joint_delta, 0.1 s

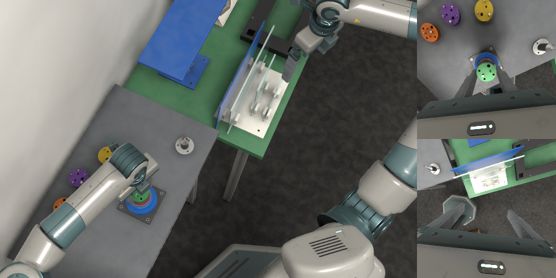R joints -11 128 26 110 -51 88 -149, 457 -416 301, 0 0 -100, 0 -100 0, 128. L joints 97 34 -87 118 -82 93 -92, 513 122 103, 0 0 -100, 7 -100 0, 57. Torso joints 657. Base. Camera 173 246 1373, 25 -28 -93, -65 -75 5

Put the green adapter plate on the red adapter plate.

L494500497503492496502489 B500500500
